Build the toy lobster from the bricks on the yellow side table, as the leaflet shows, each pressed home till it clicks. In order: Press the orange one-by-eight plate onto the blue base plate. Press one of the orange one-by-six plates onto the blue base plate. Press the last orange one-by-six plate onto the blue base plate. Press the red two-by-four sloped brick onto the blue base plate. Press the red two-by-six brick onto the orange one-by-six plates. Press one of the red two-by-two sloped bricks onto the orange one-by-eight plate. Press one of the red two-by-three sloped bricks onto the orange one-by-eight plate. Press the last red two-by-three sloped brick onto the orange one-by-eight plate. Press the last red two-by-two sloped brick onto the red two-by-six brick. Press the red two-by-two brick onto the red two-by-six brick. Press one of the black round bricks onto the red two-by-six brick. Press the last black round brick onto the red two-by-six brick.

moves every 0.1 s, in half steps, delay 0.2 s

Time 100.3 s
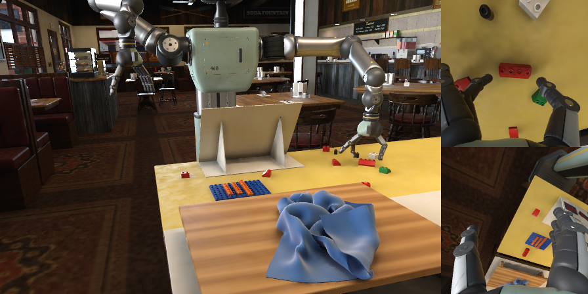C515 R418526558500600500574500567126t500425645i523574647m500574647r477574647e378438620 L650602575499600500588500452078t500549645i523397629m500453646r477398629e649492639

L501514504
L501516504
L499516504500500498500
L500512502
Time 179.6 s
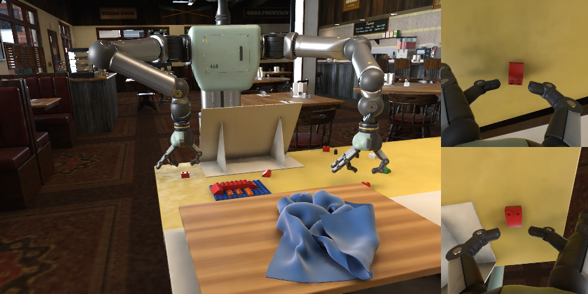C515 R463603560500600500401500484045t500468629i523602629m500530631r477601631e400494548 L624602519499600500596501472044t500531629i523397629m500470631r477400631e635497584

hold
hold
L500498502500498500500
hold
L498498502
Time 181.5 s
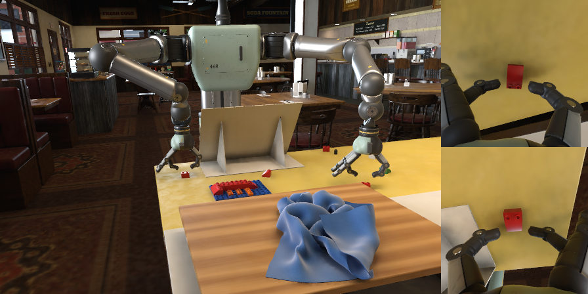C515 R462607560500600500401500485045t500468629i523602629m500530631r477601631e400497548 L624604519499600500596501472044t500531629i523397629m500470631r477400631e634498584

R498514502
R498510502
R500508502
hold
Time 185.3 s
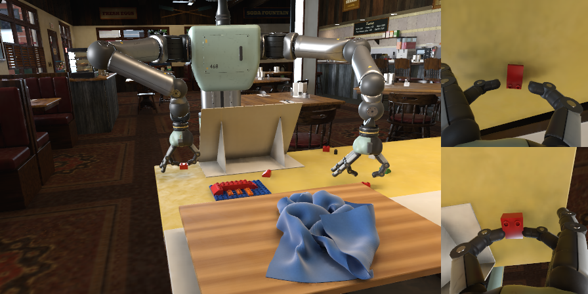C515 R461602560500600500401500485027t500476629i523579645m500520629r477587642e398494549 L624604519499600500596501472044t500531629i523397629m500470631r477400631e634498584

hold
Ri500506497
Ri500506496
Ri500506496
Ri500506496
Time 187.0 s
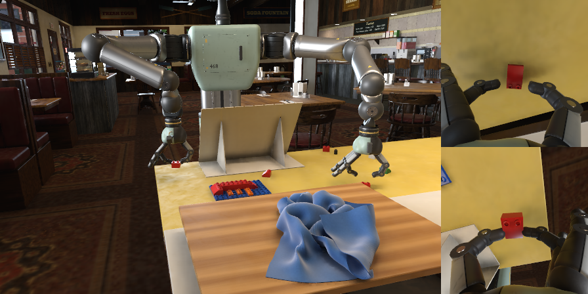C515 R456594543500600501400500502027t500476629i523594636m500520630r477587641e392487553 L624603519499600500596501472044t500531629i523397629m500470631r477400631e634498583

R526490456500530500500
R530490459500530500500
R530490457498532500500e539494475
R530492457498532500500
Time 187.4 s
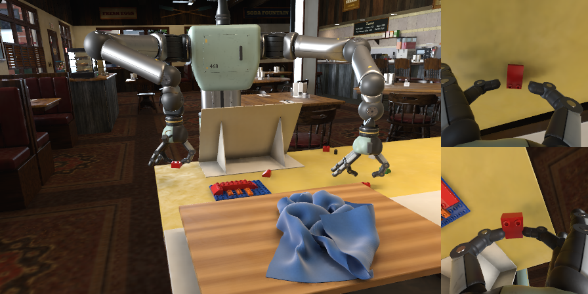C515 R461592533500600501403500524027t500476629i523594636m500520630r477587641e398486549 L624604519499600500596501472044t500531629i523397629m500470631r477400631e634498584

R529492455500530500500
R528494456500530500500
R534492460498530500500
R543494465498532500500
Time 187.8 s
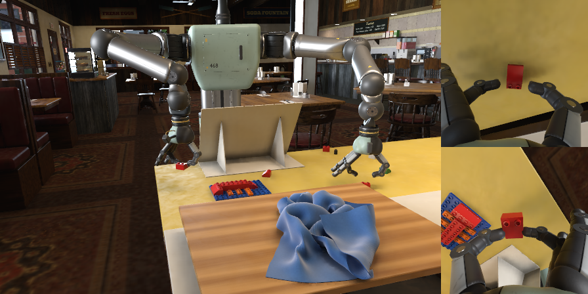C515 R468590523500600501411500546026t500476629i523594636m500520630r477587641e406485544 L624604519499600500596501472044t500531629i523397629m500470631r477400631e634497583

R556496472498532500500
R567498480498530500500
R574500485498530500500
R574502487498530500500
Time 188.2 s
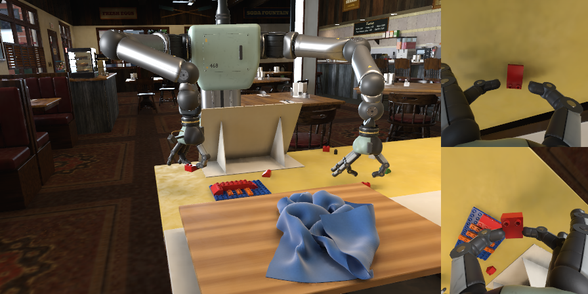C515 R480590516500600500425501566026t500476629i523594636m500520630r477587641e417487539 L624603519499600500596501472044t500531629i523397629m500470631r477400631e634497584

R576502488498532500500
R574504487498530500500e576510484
R576504486498530498500e580502486 Le497502495
R576502486498532498500e581494491
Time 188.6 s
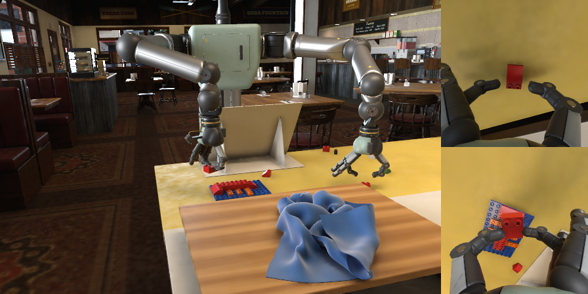C515 R496591512500600499442501581026t500476629i523594636m500520630r477587641e432490535 L624604519499600500596501472044t500531629i523397629m500470631r477400631e634497584

R574502487498532500500
R571504489498530500500
R569508492498530500500
R571508493498530500500
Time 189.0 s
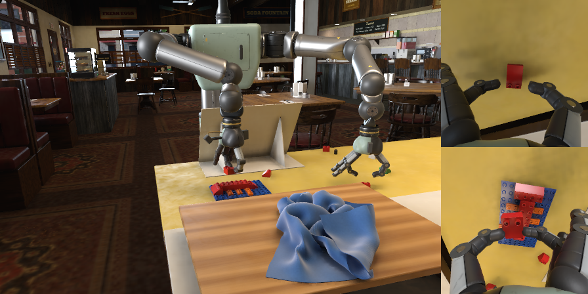C515 R513592509500600498463502593026t500476629i523594636m500520630r477587641e449490533 L624604519499600500596501472044t500531629i523397629m500470631r477400631e634497583

R567518498498520500500
R565530502
R546538504498502500500
R526542505
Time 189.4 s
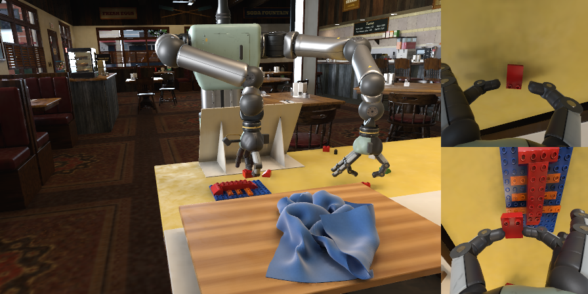C515 R528596508500600498478502597026t500476629i523594636m500520630r477587641e466496536 L624604519499600500596501472044t500531629i523397629m500470631r477400631e634497583

R509536504
R500526502
R498512502
hold
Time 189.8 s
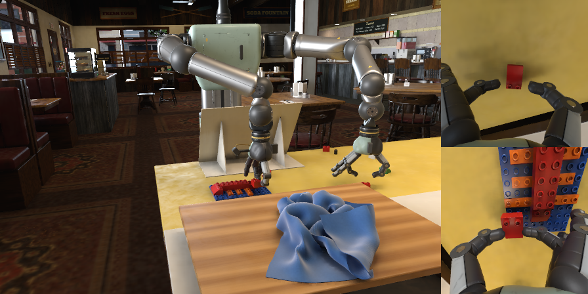C515 R532604508499600497478503597026t500476629i523594636m500520630r477587641e471501538 L624604519499600500596501472044t500531629i523397629m500470631r477400631e634497583

hold
hold
hold
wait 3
Ri500506496
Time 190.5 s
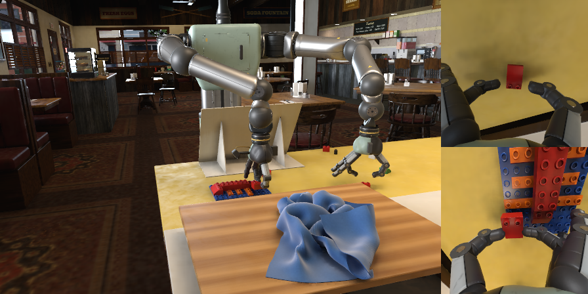C515 R532605508500600497478503597026t500476629i523594636m500520630r477587641e471501538 L624604519499600500596501472044t500531629i523397629m500470631r477400631e634497583

hold
Ri500506495
Ri500502498
Ri500502498
Ri500502498
Ri500502498
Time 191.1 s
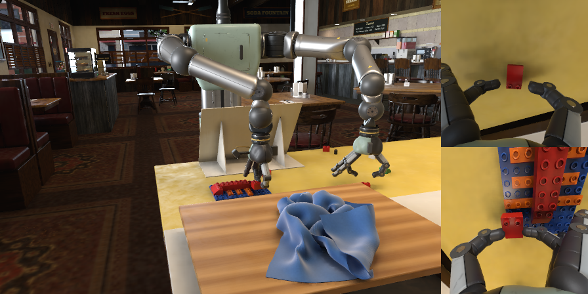C515 R532605508500600497478503597026t500476629i523599633m500520630r477587641e471501538 L624604519499600500596501472044t500531629i523397629m500470631r477400631e634497583

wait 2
Rr500503498
R495500503
R495502503500502500500
R497502504i500503497r500503498
Rr500503498
Rr500503498
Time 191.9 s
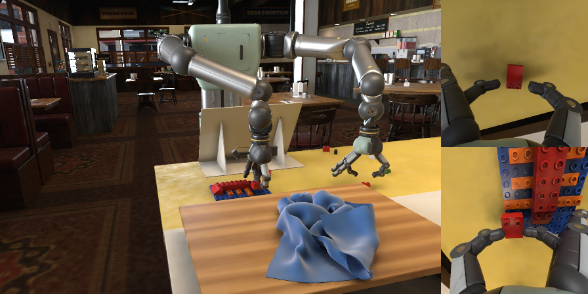C515 R532605508500600497479503598026t500476629i523597634m500520630r477588641e471502538 L624604519499600500596501472044t500531629i523397629m500470631r477400631e634497583

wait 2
Ri500503497r500503498
hold
Rr500503498
Ri500503497r500503498
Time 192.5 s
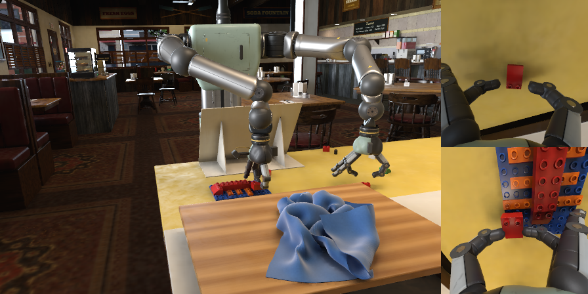C515 R532605509500600497479503598026t500476629i523595636m500520630r477593637e471502538 L624604519499600500596501472044t500531629i523397629m500470631r477400631e634497583

Rr500503498
Ri500503497r500503497
Ri500503497r500503497
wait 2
R497500504
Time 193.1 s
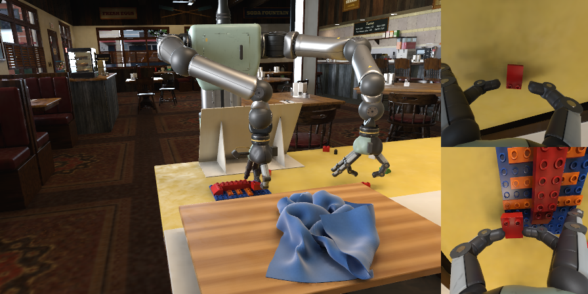C515 R532605509500600497479503598026t500476629i523593637m500520630r477596635e471502538 L624604519499600500596501472044t500531629i523397629m500470631r477400631e634497583

R497504504502500500500
R497508504
R498508502502500500500
R498504502
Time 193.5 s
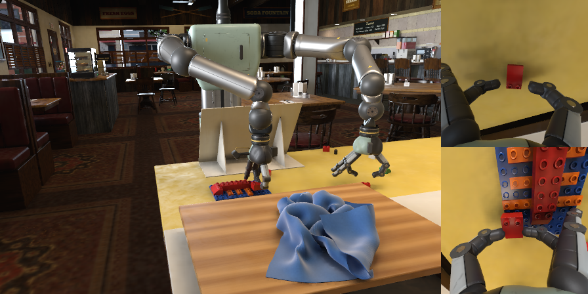C515 R532606509499600498479502598026t500476629i523592638m500520630r477597633e472502538 L624604519499600500596501472044t500531629i523397629m500470631r477400631e634497583

R498502502502500502500
hold
hold
hold
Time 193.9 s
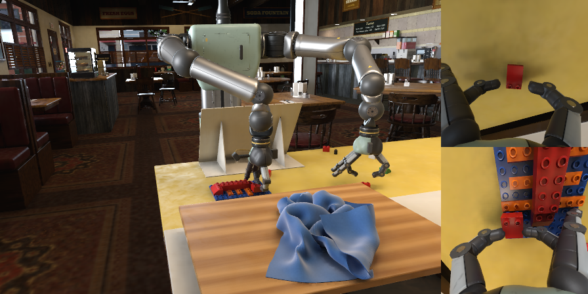C515 R532608509498600499479500598026t500476629i523592638m500520630r477597633e474503539 L624604519499600500596501472044t500531629i523397629m500470631r477400631e634497583

hold
R496500501
R496502501498498500500
hold
hold
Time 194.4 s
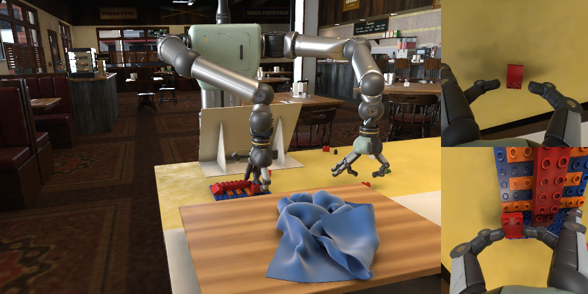C515 R532608509498600499478501598026t500476629i523592638m500520630r477597633e473503539 L624604519499600500596501472044t500531629i523397629m500470631r477400631e634497583

R498500502
hold
R497500504
R497500504
R498500502
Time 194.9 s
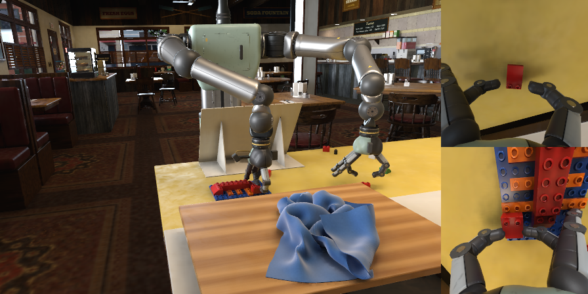C515 R532608509498600499478501597026t500476629i523592638m500520630r477597633e473504539 L624604519499600500596501472044t500531629i523397629m500470631r477400631e634497583

R498502502
hold
R498502502
Ri500503497r500506495
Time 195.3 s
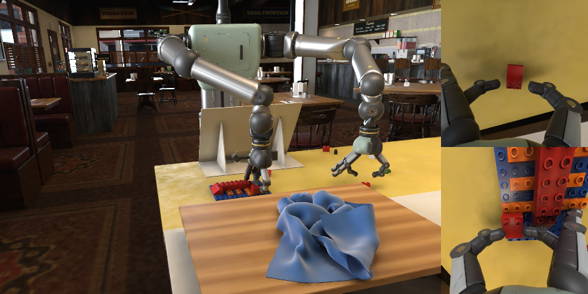C515 R532609509498600499478501598026t500476629i523593637m500520630r477597633e474504539 L624604519499600500596501472044t500531629i523397629m500470631r477400631e634497583

R497502504
R498498502
hold
hold
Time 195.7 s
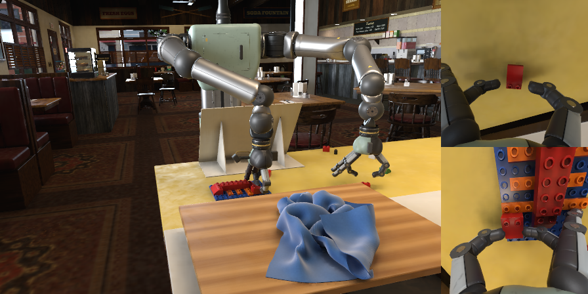C515 R532609509498600499478501598026t500476628i523593637m500520630r477602630e474504539 L624604519499600500596501472044t500531629i523397629m500470631r477400631e634497583

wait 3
Rt500503499i500502499m500495499
R497498504t500501500i500501500m500499500
Rt500499500m500501500
hold
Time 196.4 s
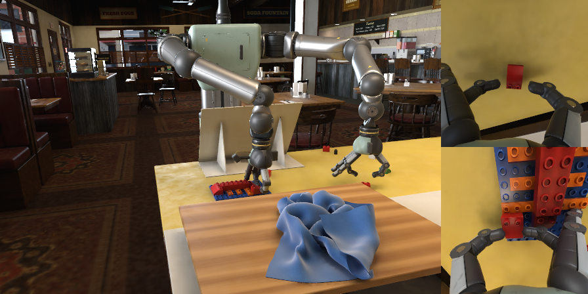C515 R532609509498600499478501598027t500476629i523593637m500520631r477603629e474504539 L624604519499600500596501472044t500531629i523397629m500470631r477400631e634497583

Rt500499500m500501500
Rt500499500m500501500
Rt500496500m500504500
Rm500503500
Rt500496500
Rt500499500
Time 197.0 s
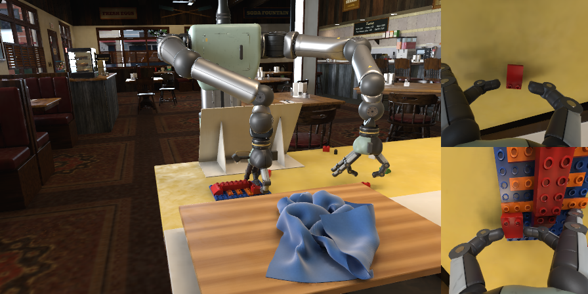C515 R532609509498600499478501597033t500473629i523593638m500523631r477603629e474504539 L624604519499600500596501472044t500531629i523397629m500470631r477400631e634497583

Rt500501500
R498498502
hold
R498496502
R498492502
R498488502
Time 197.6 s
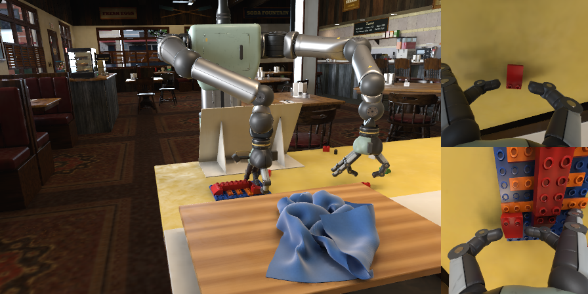C515 R532609509498600499478501597035t500472629i523592638m500524631r477603629e474504539 L624604519499600500596501472044t500531629i523397629m500470631r477400631e634497583

R498484502i500505497m500501500
R498482502i500506495
R497486504t500501500
Ri500508494
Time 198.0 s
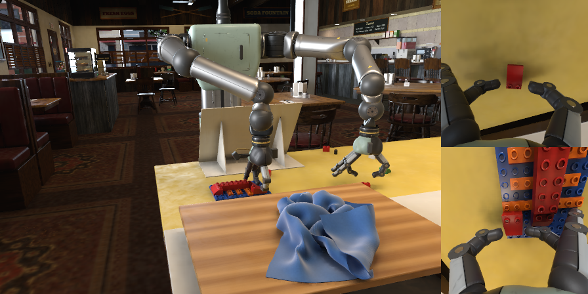C515 R532606509498600498478501597035t500472629i523594636m500525631r477603629e473502538 L624604519499600500596501472044t500531629i523397629m500470631r477400631e634497583

hold
Ri500505496
R498498502
Rt500503500m500496499
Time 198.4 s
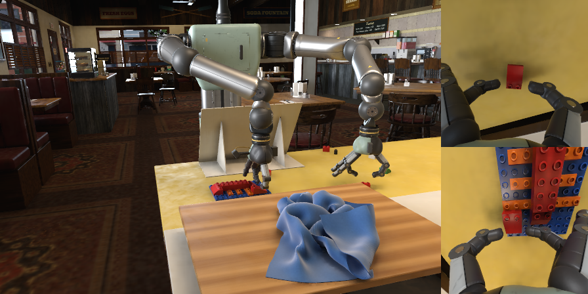C515 R532605509498600499478501597035t500473629i523603629m500525631r477603629e472502538 L624604519499600500596501472044t500531629i523397629m500470631r477400631e634497583

Rt500505500m500494499
hold
Rt500504500m500495500
Rm500495500
Rt500503500m500495500
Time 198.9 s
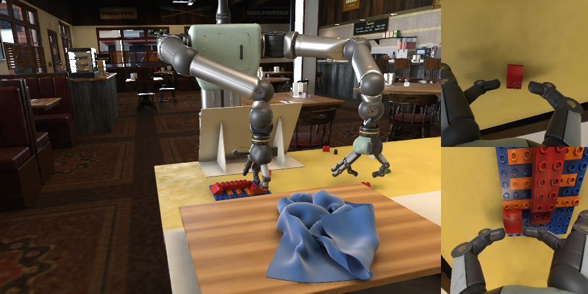C515 R532605509498600499478501597025t500477629i523603629m500520630r477603629e473502538 L624604519499600500596501472044t500531629i523397629m500470631r477400631e634497583

Rt500503500m500495500
Rt500504500m500495500
Rt500504500m500495500
Rt500504500m500495500
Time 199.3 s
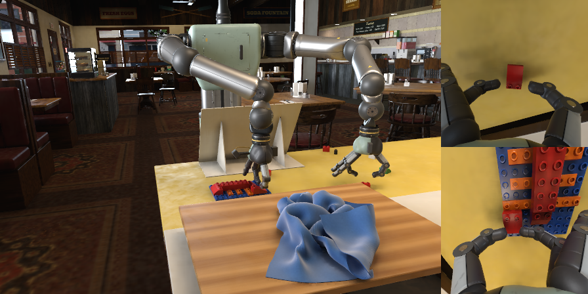C515 R532605509498600499478501597017t500480629i523603629m500514630r477603629e473502538 L624604519499600500596501472044t500531629i523397629m500470631r477400631e634497583

Rt500504500m500495500
Rt500504499m500495500
Rt500505499m500495500
Rt500505499m500496500
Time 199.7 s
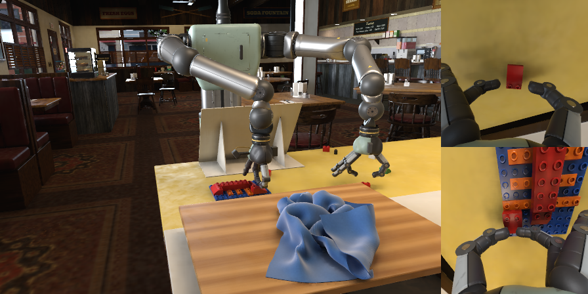C515 R532605509498600499478501597007t500484629i523603629m500508630r477603629e473502538 L624604519499600500596501472044t500531629i523397629m500470631r477400631e634497583

Rt500505500m500497500
Rt500504500
R498496502t500504500
Rt500505500
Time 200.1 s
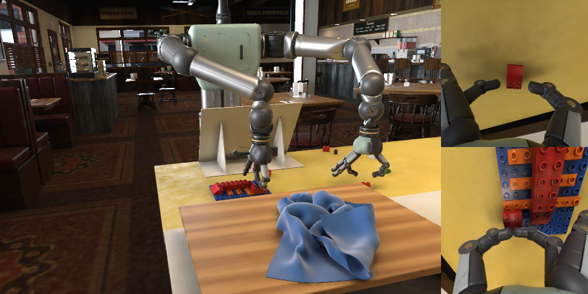C515 R532605509498600499478501597000t500489629i523603629m500505631r477603629e473502538 L624604519499600500596501472044t500531629i523397629m500470631r477400631e634497583

R496498501t500505500
Rt500501499m500497498r500499501
Rt500503497i500497502m500493496r500496504
Rt500504496i500494505m500490494r500494505
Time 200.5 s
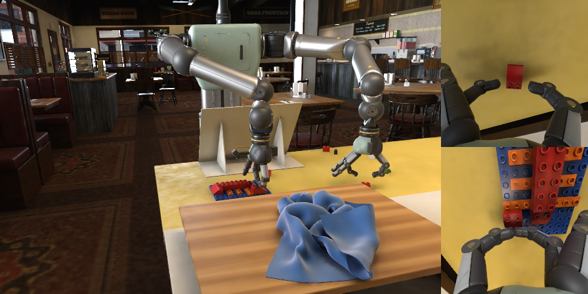C515 R531605509498600499478501597000t500492630i523603629m500506631r477603629e472502538 L624604519499600500596501472044t500531629i523397629m500470631r477400631e634497583

Ri500493505r500494505
Ri500494505r500494505
Ri500494505r500494505
Ri500493505r500493505
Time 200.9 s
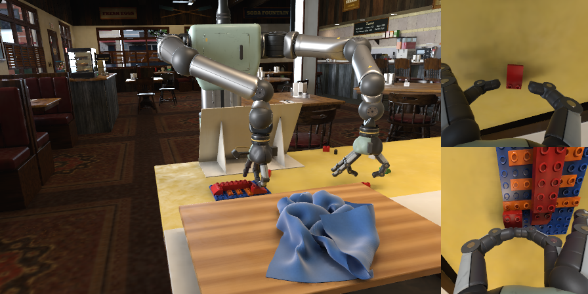C515 R531605509498600499478501597000t500491628i523596634m500504630r477597634e472502538 L624604519499600500596501472044t500531629i523397629m500470631r477400631e634497583

Rr500493505
Ri500494504
Ri500493504r500495503
R498500502i500493504
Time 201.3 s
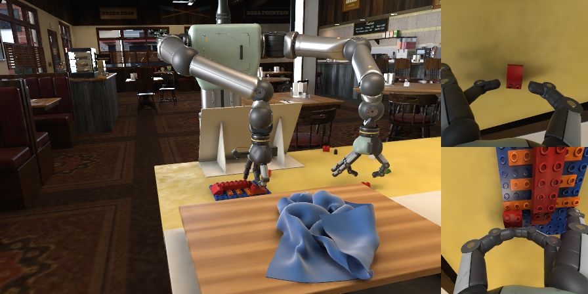C515 R531605509498600499478501597000t500491628i523589639m500504630r477590639e472502538 L624604519499600500596501472044t500531629i523397629m500470631r477400631e634497583

R498506502i500495503
R497510504i500496502r500497502
R497512504r500497502
R498512502
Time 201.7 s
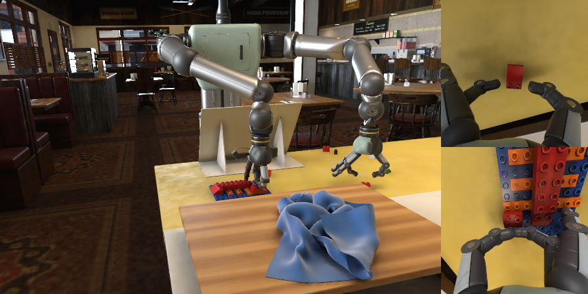C515 R531607509498600499478501597000t500491628i523583643m500504630r477586642e473502538 L624604519499600500596501472044t500531629i523397629m500470631r477400631e634497583

R498516502i500498501r500499500
R496518501r500501499
R496520501
R496522501r500497501
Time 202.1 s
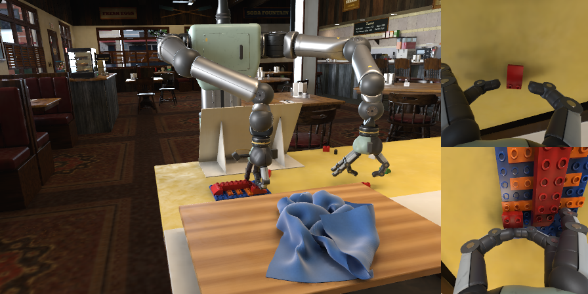C515 R532607509498600499478501597000t500491627i523581644m500504629r477585642e474503539 L624603519499600500596501472044t500531629i523397629m500470631r477400631e634497583

R495522503r500496502
R495524503
Rr500494503
R493524503r500494503
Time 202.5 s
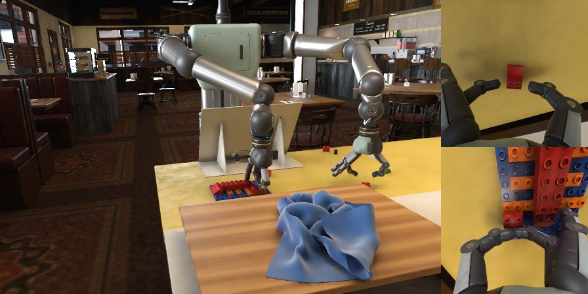C515 R532608509498600500477500597000t500492627i523582643m500504629r477585642e475504539 L624604519499600500596501472044t500531629i523397629m500470631r477400631e634497583

hold
R493526503496502497500
hold
hold
hold
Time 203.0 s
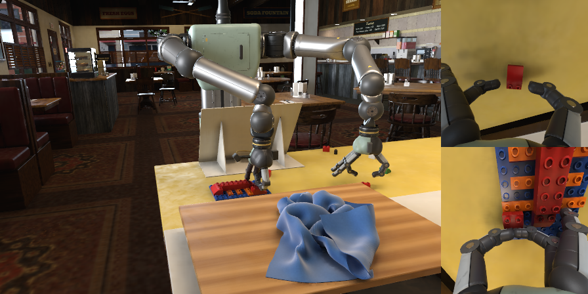C515 R532608509498600501477499597000t500491627i523582643m500504629r477585642e475504539 L624603519499600500596501472044t500531629i523397629m500470631r477400631e634497583

R493528503
hold
hold
R493526503
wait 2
R493516503
R493506503
R493494503r500494503
R493480503
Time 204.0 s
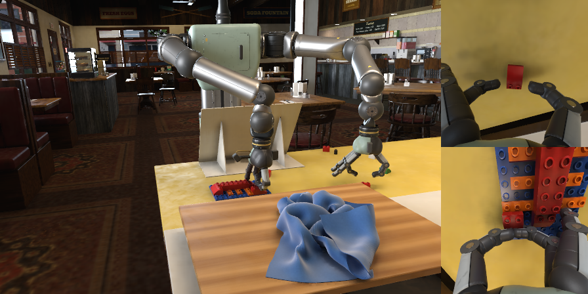C515 R532608509498600501477499597000t500491627i523582643m500504629r477584642e475504539 L624604519499600500596501472044t500531629i523397629m500470631r477400631e634497583

R496464501r500495502
R500456502
R500470502
R497490504
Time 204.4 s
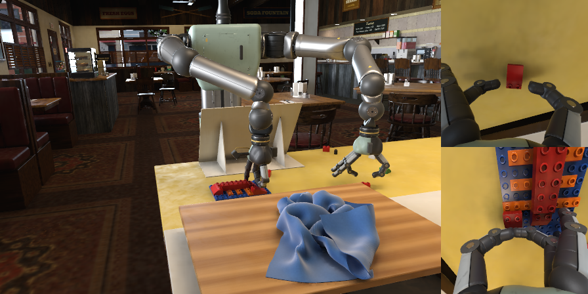C515 R531603508498600499478501598000t500491628i523580645m500504630r477578645e471500537 L624603519499600500596501472044t500531629i523397629m500470631r477400631e634497583

R498498502
hold
R498496502t500504499m500493497
R497478504t500491511i500506497m500506509r500507497
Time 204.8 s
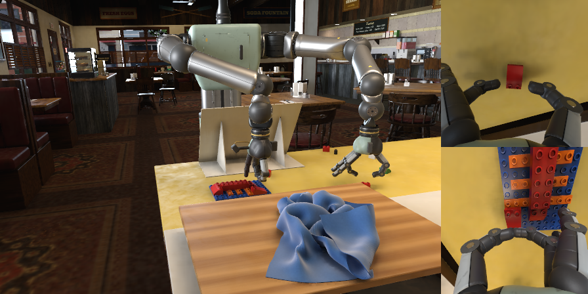C515 R532601508499600499478501598000t500491628i523580645m500504630r477577645e471499537 L624604519499600500596501472044t500531629i523397629m500470631r477400631e634497583

R495458503500502498500t500463521i500516490m500541521r500514492e493468495
R480450500t500437516i500516490m500562517r500519489
R456452498502502498500t500442508i500513491m500562507e456462488
R432466495t500460498i500511491r500512492
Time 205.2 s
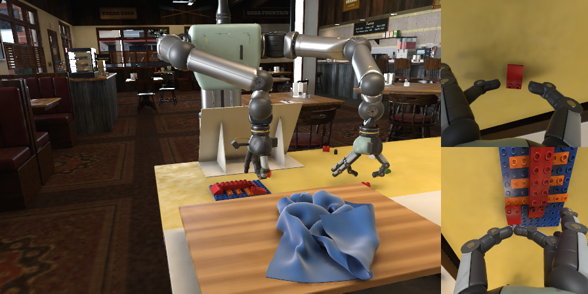C515 R531595509499600499479501598029t500476643i523588640m500522646r477586641e468493536 L624604519499600500596501472044t500531629i523397629m500470631r477400631e634497583

R416482494t500481495r500508493
R412492494m500506498
R412494494
R414492494
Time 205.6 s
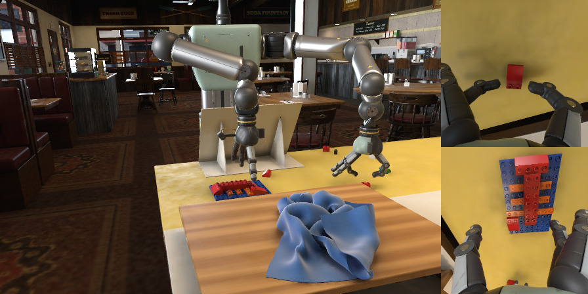C515 R516589507500600500479500598126t500427646i523601630m500572647r477600631e451489533 L624603519499600500596501472044t500531629i523397629m500470631r477400631e634497583

R412490492500500500500
R412490492e429484507
R410490489
R412490490
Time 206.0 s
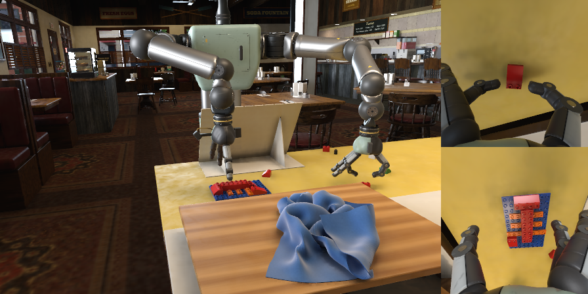C515 R497587505500600499479501598126t500425645i523602629m500573647r477602629e433486535 L624604519499600500596501472044t500531629i523397629m500470631r477400631e634497583

R412492492
R414490492
R412490492
R412490492
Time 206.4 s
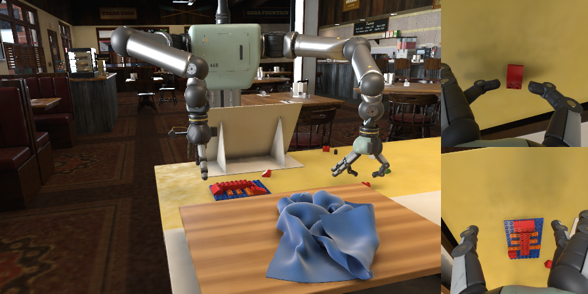C515 R478585503500600500479500598126t500424645i523602629m500573647r477602629e418484539 L624604519499600500596501472044t500531629i523397629m500470631r477400631e634497583

R410490491
R418490495e455488524
R431492497
R450494497
